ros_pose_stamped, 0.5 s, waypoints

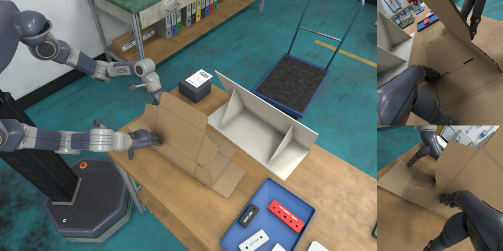R 473 -87 913, 5 6 -100, 72 69 7, 96, tips 15 -12 123, 21 102 125, 4 106 125, -13 107 122, -28 104 102. L 525 101 866, -7 -18 -98, -81 58 -5, 96, tips 15 13 123, 21 -106 124, 4 -106 125, -13 -107 122, -28 -104 102. Base. Camera 667 -589 1708, -2 61 -79, 100 3 0
right_pose: {position: {x: 0.4735, y: -0.0866, z: 0.9127}, orientation: {x: 0.392, y: 0.919, z: 0.035, w: 0.011}}
right_gripper: {position: 0.0960}
right_thumb: {thumb_x: 0.0151, thumb_y: -0.0123, thumb_z: 0.1230}
right_index: {index_x: 0.0211, index_y: 0.1024, index_z: 0.1253}
right_middle: {middle_x: 0.0037, middle_y: 0.1062, middle_z: 0.1254}
right_ring: {ring_x: -0.0125, ring_y: 0.1067, ring_z: 0.1216}
right_little: {little_x: -0.0281, little_y: 0.1044, little_z: 0.1022}
left_pose: {position: {x: 0.5254, y: 0.1013, z: 0.8664}, orientation: {x: 0.451, y: -0.887, z: 0.065, w: 0.074}}
left_gripper: {position: 0.0960}
left_thumb: {thumb_x: 0.0150, thumb_y: 0.0127, thumb_z: 0.1226}
left_index: {index_x: 0.0211, index_y: -0.1057, index_z: 0.1242}
left_middle: {middle_x: 0.0040, middle_y: -0.1059, middle_z: 0.1255}
left_ring: {ring_x: -0.0125, ring_y: -0.1069, ring_z: 0.1215}
left_little: {little_x: -0.0282, little_y: -0.1044, little_z: 0.1022}
base: {forward: 0.0000, left: 0.0000, turn_left: 0.000}

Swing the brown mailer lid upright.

right_pose: {position: {x: 0.4849, y: -0.0713, z: 0.9115}, orientation: {x: 0.393, y: 0.920, z: 0.001, w: -0.006}}
right_thumb: {thumb_x: 0.0149, thumb_y: -0.0119, thumb_z: 0.1231}
right_index: {index_x: 0.0215, index_y: 0.1098, index_z: 0.1226}
right_middle: {middle_x: 0.0044, middle_y: 0.1071, middle_z: 0.1252}
right_ring: {ring_x: -0.0126, ring_y: 0.1067, ring_z: 0.1216}
right_little: {little_x: -0.0282, little_y: 0.1043, little_z: 0.1022}
left_pose: {position: {x: 0.5254, y: 0.1013, z: 0.8591}, orientation: {x: 0.452, y: -0.887, z: 0.055, w: 0.081}}
left_thumb: {thumb_x: 0.0143, thumb_y: 0.0111, thumb_z: 0.1228}
left_middle: {middle_x: 0.0023, middle_y: -0.1072, middle_z: 0.1260}
base: {forward: 0.0001, left: 0.0000, turn_left: 0.000}
